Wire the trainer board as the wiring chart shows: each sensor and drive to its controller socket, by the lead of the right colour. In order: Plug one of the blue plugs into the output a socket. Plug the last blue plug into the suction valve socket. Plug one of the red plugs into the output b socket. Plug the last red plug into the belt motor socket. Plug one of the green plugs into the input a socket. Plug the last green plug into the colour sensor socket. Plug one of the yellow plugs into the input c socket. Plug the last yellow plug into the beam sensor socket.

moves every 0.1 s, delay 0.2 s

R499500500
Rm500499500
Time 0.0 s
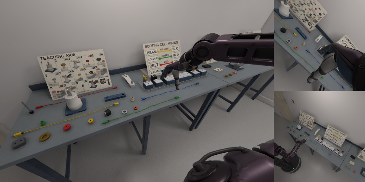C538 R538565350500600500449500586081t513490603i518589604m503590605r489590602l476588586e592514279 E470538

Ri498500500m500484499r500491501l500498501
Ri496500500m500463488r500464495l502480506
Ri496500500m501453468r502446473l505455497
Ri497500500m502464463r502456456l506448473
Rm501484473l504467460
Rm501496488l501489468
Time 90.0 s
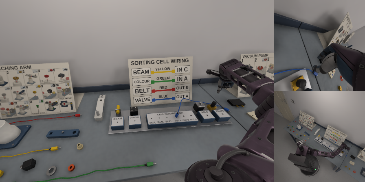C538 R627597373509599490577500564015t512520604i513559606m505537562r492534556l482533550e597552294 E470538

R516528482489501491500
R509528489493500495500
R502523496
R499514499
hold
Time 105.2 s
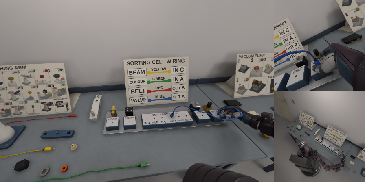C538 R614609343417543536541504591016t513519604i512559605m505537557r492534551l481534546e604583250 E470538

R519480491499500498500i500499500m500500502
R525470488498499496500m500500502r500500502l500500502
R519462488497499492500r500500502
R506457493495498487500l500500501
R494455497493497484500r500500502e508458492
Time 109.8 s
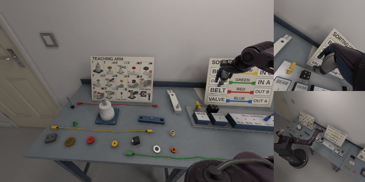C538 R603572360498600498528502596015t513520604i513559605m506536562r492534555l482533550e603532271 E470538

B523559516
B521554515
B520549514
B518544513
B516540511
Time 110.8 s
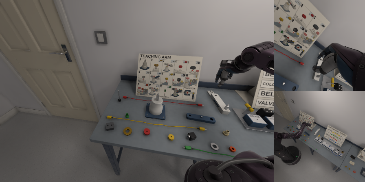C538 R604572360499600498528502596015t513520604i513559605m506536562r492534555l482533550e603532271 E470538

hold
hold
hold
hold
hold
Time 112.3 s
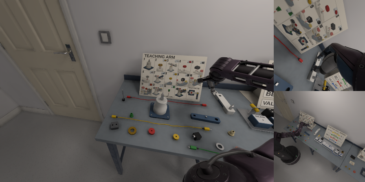C538 R602589365544589490521501598015t513520604i513559605m506536562r492534555l482533550e600535285 E470538

R496544505497497482500
R497546503498498485500
R498540501499498491500
R498530500500499496500
R499515499
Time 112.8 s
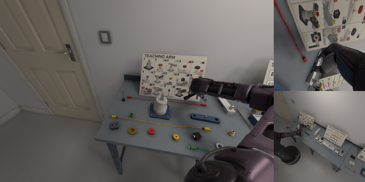C538 R602607367567573488517500598015t513520604i513559605m506536562r492534555l482533550e597548294 E470538

R499505499
R499500500
hold
hold
R509504504
R518509508
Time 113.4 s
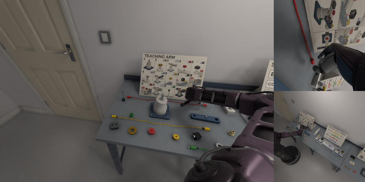C538 R601615368570571488517500599015t513520604i513559605m506536562r492534555l482533550e597553296 E470538

R519513508
R513514505500499500500
R506512501
R501509500
R499505500
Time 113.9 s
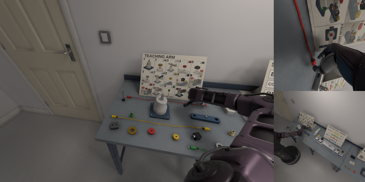C538 R608620371570571489516500599015t513520604i513559605m506536562r492534555l482533550e596556297 E470538

hold
hold
R499499499t500504500i500495500
hold
Ri500495500
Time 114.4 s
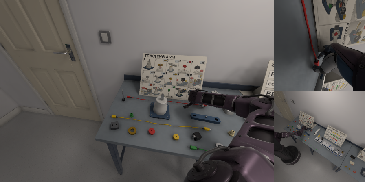C538 R609622371570571489516500599015t513520604i513559605m505536562r492534555l482533550e596557297 E470538

Rt500503500i501495500
Rt500503500i501495500
Ri501495500
Rt500503500i500495500
Rt500503500i500495500
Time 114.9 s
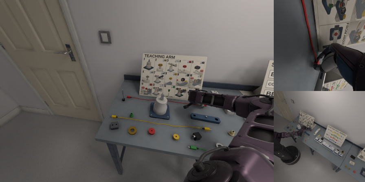C538 R609622371570571489516500599005t513525604i514550606m506536562r492534555l482533550e596557297 E470538

Rt500501500i500497499
Rt501508497i502491496m500500499r500500499l500500499
Rt501515495i503485493m500500497r500500497l501500498
Rt502518494i503484493
R499498499m500500497l501500498
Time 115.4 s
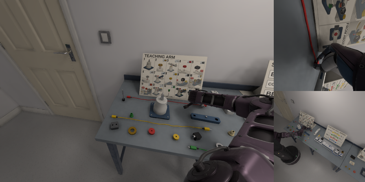C538 R609622371570571489516500599003t513526604i514547605m506536561r492534554l482533549e596557297 E470538

R498490498m500500497r500500498l501500498
R498481497i500484493r500500498
R499470497m500500497r500500498l500500498
R499467496
R499476497t505515494i498484492m500500497r500500498l500500498
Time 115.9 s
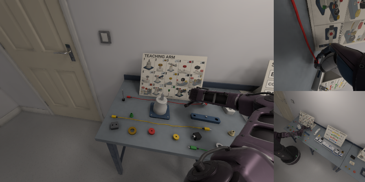C538 R608617370570571489516500599001t511528604i518547605m506536557r492534551l483533547e596555296 E470538

R499490498
Rt507515494m500501498r500501498l500501498
hold
hold
hold
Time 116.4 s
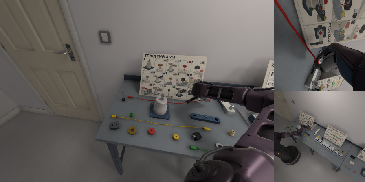C538 R608610369570571489516500599002t513527604i516547605m506537553r492534549l482533544e597549294 E470538

Ri501484493m500501500r500501499l500501499
hold
hold
Ri503485494r499501499
Rt500516495
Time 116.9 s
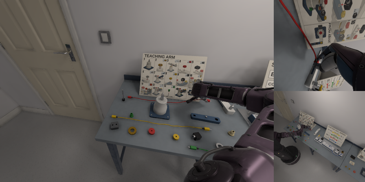C538 R608610369570571489516500599003t516527604i514547605m506538553r492535548l482535543e597549294 E470538

hold
Ri498482492
hold
hold
R500497499500500499500t505516494
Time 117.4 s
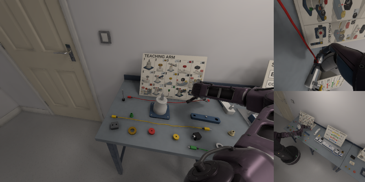C538 R608610369570571489516500599002t513528604i520547606m506538553r491536547l482535543e597549294 E470538

R508490499499500497500
R518480499499500494500
R529471498499499491500t506516494i498482491
R535465497499499489500
R538462497498499488500t506516494i499483492
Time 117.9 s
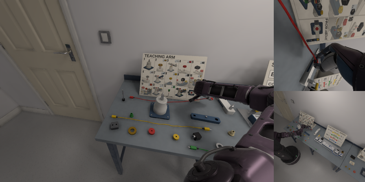C538 R613605369573567488516500599002t514528604i519547606m506538553r491536547l482535543e598547293 E470538

R539461497498499487500t503517494i503486494
R539461497498499487500t499517494
R540460497498499487500
R540459497498499487500t498516494i500483492
R540459497499499487500
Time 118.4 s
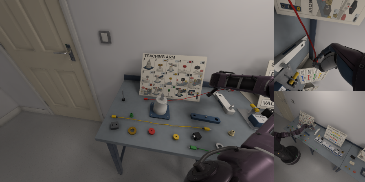C538 R636583368587548488514500599003t518528604i518548606m506538553r491536547l482535543e598534288 E470538

R540460497499499487500
R540460497498499487500i503485493
R539460497498499487500
R540460497499499487500
R540460497499499487500t498515494i502484493
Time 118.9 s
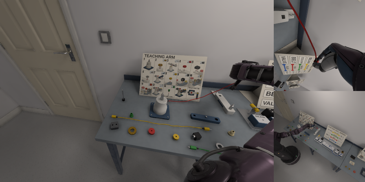C538 R657563367596527488512501599002t518528604i514548605m506538553r491536547l482535543e597529286 E470538

R540461496499499487500
R540462493499500488500
R539465488499502489500
R536472477499506491500
R530481465499510494500
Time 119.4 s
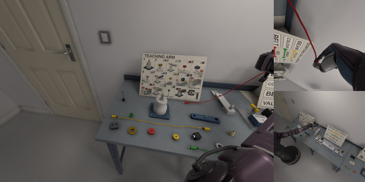C538 R678543364599507488512500599002t516528604i513548605m506538553r491536547l482535543e596532289 E470538

R520495455500514499500
R508508450502516504500
R498519448503517508500t498515495
R493524448503518509500
R491526449504518509500
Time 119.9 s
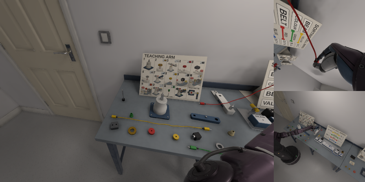C538 R687542342594507466534500594002t516528604i514548605m506538553r491536547l482535543e599528281 E470538

R491527450505518509500e501489481
R491526451505518509500
R490526451506518509500
R490526451506518509500
R491526450507518508500
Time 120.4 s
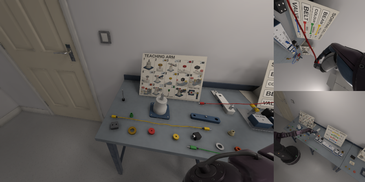C538 R683555316578523442560499580003t513527604i514548605m506538553r491536547l482535543e600522269 E470538

R491526450507518508500
R491526450507518507500
R491526450508518507500
R491526450508517506500
R492523456508515505500e500498488
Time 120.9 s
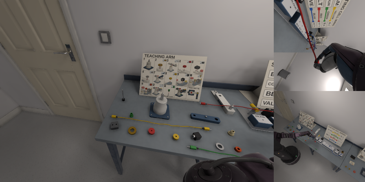C538 R679569290554540426581499559003t513527604i514548605m506538553r491536547l482535543e601521259 E470538

R494518463506513504500e499497494
R495510478504508503500e499497499
Re501501500
R498500500500501500500
hold
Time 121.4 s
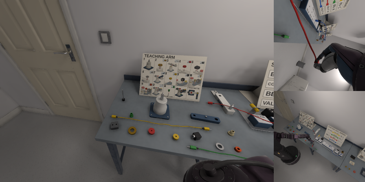C538 R677577275538549422590500544003t513527604i514548605m506538553r491536547l482535543e601519255 E470538

hold
hold
R495490507501497500500
R491480515501493501500
R486470522501489501500
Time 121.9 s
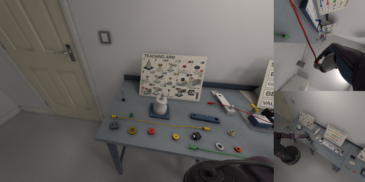C538 R677577275538549422590500544003t513527604i514548605m506538553r491536547l482535543e601520255 E470538

R484465527502487501500
R483461531502485501500
R483461532501485501500
R482463532500485500500
R482464534500486500500
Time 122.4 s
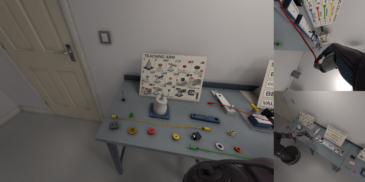C538 R671562288553552433579500562003t513527604i514548605m506538553r491536547l482535543e596511251 E470538

R482466536498486498500
R483469538497486497500t502516494e497496506
R483472540496485495500e503503506
R483473541496486494500e507509506
R483475541495486492500e505506512
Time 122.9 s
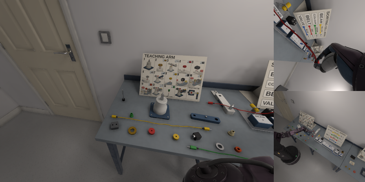C538 R662543309571548448559501581003t513528604i514548605m506538553r491536547l482535543e591505252 E470538

R483477542495487491500e501502517
R483477543495486490500e503505518
R483477542496486489500e503506518
R483475540496486489500
R482474538496487489500
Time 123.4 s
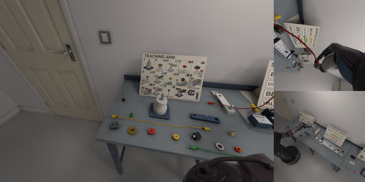C538 R656532328586534462541501591003t513528604i514548605m506538553r491536547l482535543e593507258 E470538

R481471536497487489500e501504515
R480469535497486488500e502505513
R481466531498486488500
R481464529499487489500
R480461527499487489500
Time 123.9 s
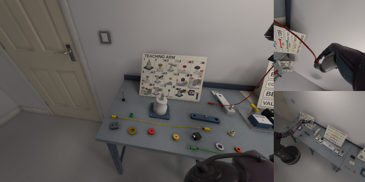C538 R647517348597514481519501598003t513528604i514548605m506538553r491536547l482535543e592508266 E470538

R479462526499487490500e495498509
R480461524500487490500e499502509
R481459523501488490500
R481456519501490490500
R480455514501494491500e488492512
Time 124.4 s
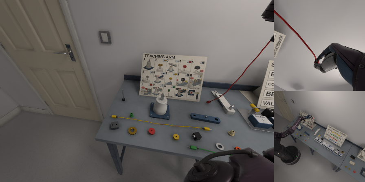C538 R637495363600495505495500600003t513528604i514548605m506538553r491536547l482535543e589506272 E470538

R480452506501500492500e486492514
R482452498501505494500e487494515
R480458486500505496500e494497507
R476466476e502500494
R471479466500497500500e515507479
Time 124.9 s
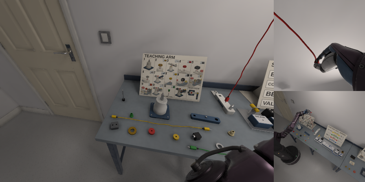C538 R629474366599484506494500600003t513528604i514548605m506538553r491536547l482535543e583502277 E470538

R467490461500492501500e523512470
R465499458500489501500
R465503458500488501500
R464505459500487502500
R465505461500486502500
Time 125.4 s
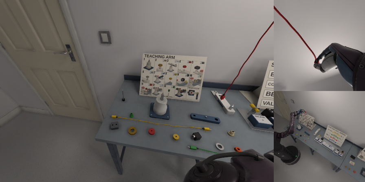C538 R612468347597485518482501598003t513528604i514548605m506538553r491536547l482535543e591506263 E470538

R469504465500488502500
R474504471499490502500
R480503480499493502500
R485502486499495501500
R492501493
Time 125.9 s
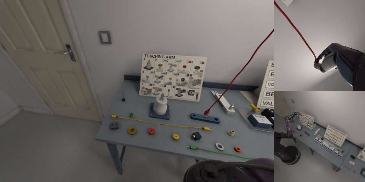C538 R599470332593487535464500593003t513528604i514548605m506538553r491536547l482535543e596511251 E470538

R496501498
hold
hold
hold
hold
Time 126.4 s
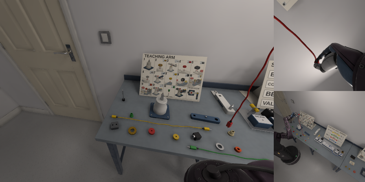C538 R597470329592488538462501592003t513528604i514548605m506538553r491536547l482535543e596512248 E470538

hold
hold
hold
hold
hold
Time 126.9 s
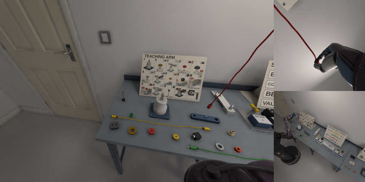C538 R597470329592488538462500592003t513528604i514548605m506538553r491536547l482535543e596512248 E470538

hold
hold
hold
hold
hold
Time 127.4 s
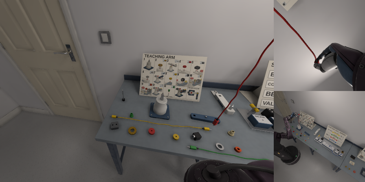C538 R597470329592488538462500592003t513528604i514548605m506538553r491536547l482535543e596512248 E470538

hold
hold
hold
hold
hold
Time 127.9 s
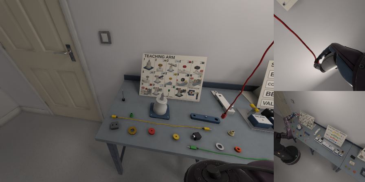C538 R597470329592488538462500592003t513528604i514548605m506538553r491536547l482535543e596512248 E470538

hold
hold
hold
hold
hold
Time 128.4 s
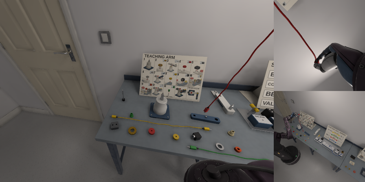C538 R597470329592488538462500592003t513528604i514548605m506538553r491536547l482535543e596512248 E470538

hold
hold
hold
hold
hold
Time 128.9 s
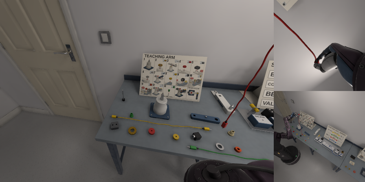C538 R597470329592488538462500592003t513528604i514548605m506538553r491536547l482535543e596512248 E470538

hold
hold
hold
hold
hold
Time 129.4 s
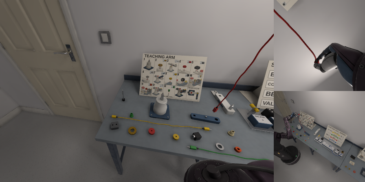C538 R597470329592488538462500592003t513528604i514548605m506538553r491536547l482535543e596512248 E470538

hold
hold
hold
hold
hold
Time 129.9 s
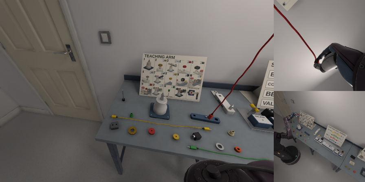C538 R597470329592488538462500592003t513528604i514548605m506538553r491536547l482535543e596512248 E470538

hold
hold
hold
hold
hold
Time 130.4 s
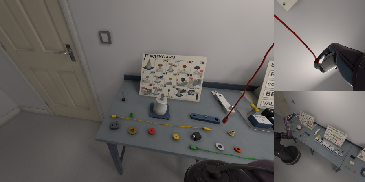C538 R597470329592488538462500592003t513528604i514548605m506538553r491536547l482535543e596512248 E470538

hold
hold
hold
hold
hold
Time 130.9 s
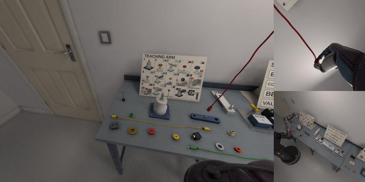C538 R597470329592488538462500592003t513528604i514548605m506538553r491536547l482535543e596512248 E470538

hold
hold
hold
hold
hold
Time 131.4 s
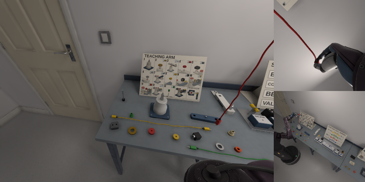C538 R597470329592488538462500592003t513528604i514548605m506538553r491536547l482535543e596512248 E470538

hold
hold
hold
hold
hold
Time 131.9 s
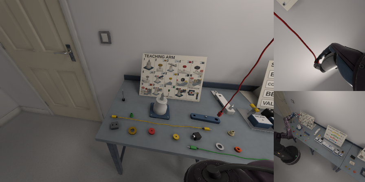C538 R597470329592488538462500592003t513528604i514548605m506538553r491536547l482535543e596512248 E470538

hold
hold
hold
hold
hold
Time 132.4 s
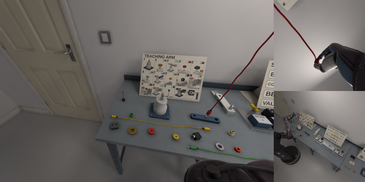C538 R597470329592488538462500592003t513528604i514548605m506538553r491536547l482535543e596512248 E470538

hold
hold
hold
hold
hold
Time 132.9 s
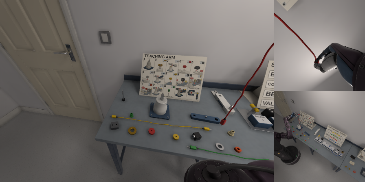C538 R597470329592488538462500592003t513528604i514548605m506538553r491536547l482535543e596512248 E470538

hold
hold
hold
hold
hold
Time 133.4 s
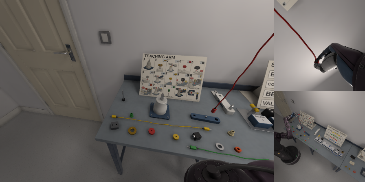C538 R597470329592488538462500592003t513528604i514548605m506538553r491536547l482535543e596512248 E470538

hold
hold
hold
hold
hold
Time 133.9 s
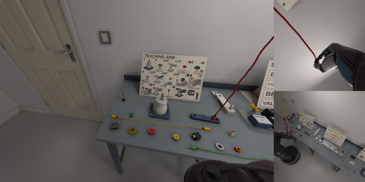C538 R597470329592488538462500592003t513528604i514548605m506538553r491536547l482535543e596512248 E470538

hold
hold
Rt503517494i503485494
hold
hold
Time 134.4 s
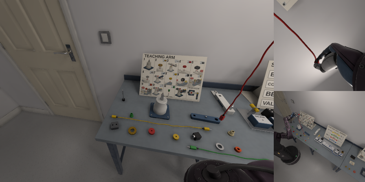C538 R597470329592488538462500592002t513528604i515548605m506538553r491536547l482535543e596512248 E470538

hold
Rt503515494i499483493
hold
hold
Rt505514495i494482492
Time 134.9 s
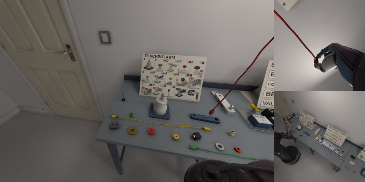C538 R597470329592488538462500592001t512529603i521547606m506538553r491536547l482535543e596512248 E470538

Rt508514495i494482491
hold
Rt509515494i499483492
Ri503486494
Rt500517493
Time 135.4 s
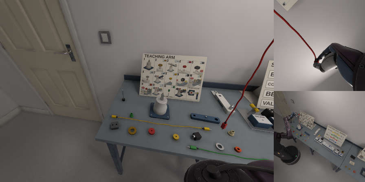C538 R597470329592488538462500592002t517528604i513547605m506538553r491536547l482535543e596512248 E470538

hold
Rt498515494i502484493
hold
Rt497514495i501483493
Ri499482492
